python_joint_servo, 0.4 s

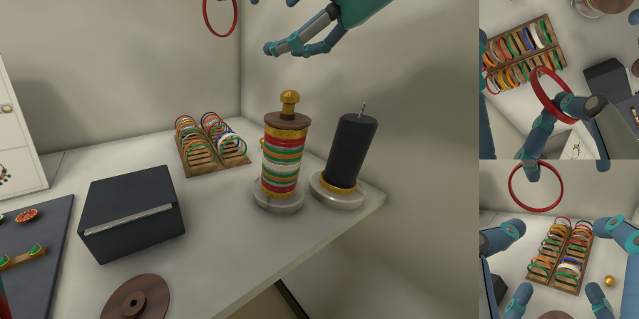R joints 72 19 -57 95 65 -35 146, 449 181 1091, 19 93 -33, 61 -37 -70, 78, tips 0 -46 123, 46 0 123, 0 46 123, -46 0 123. L joints 94 70 -65 100 -72 103 -46, 445 284 1135, 0 0 -100, -16 -99 0, 0, tips 0 4 122, 79 0 120, 0 -4 122, -79 0 120. Torso joints 449. Base. Head 34 31. Camera 151 50 1064, 70 48 -52, 56 -83 0
right.servo_j([1.261, 0.340, -0.987, 1.664, 1.136, -0.609, 2.550])
right.gripper.move(0.078)
right.move_thumb(0.000, -0.046, 0.123)
right.move_index(0.046, 0.000, 0.123)
right.move_middle(0.000, 0.046, 0.123)
right.move_ring(-0.046, 0.000, 0.123)
left.servo_j([1.641, 1.228, -1.139, 1.750, -1.252, 1.790, -0.800])
left.gripper.move(0.000)
left.move_thumb(0.000, 0.004, 0.122)
left.move_index(0.079, 0.000, 0.120)
left.move_middle(0.000, -0.004, 0.122)
left.move_ring(-0.079, 0.000, 0.120)
torso.move(0.449)
base.move(0.000, 0.000, 0.000)
head.move(0.599, 0.550)

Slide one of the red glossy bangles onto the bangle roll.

right.servo_j([1.155, 0.256, -1.012, 1.599, 1.132, -0.275, 2.366])
right.move_thumb(0.000, -0.045, 0.123)
left.servo_j([1.639, 1.229, -1.139, 1.751, -1.253, 1.789, -0.801])
left.move_thumb(0.000, -0.001, 0.120)
left.move_index(0.080, 0.000, 0.120)
left.move_middle(0.000, 0.002, 0.118)
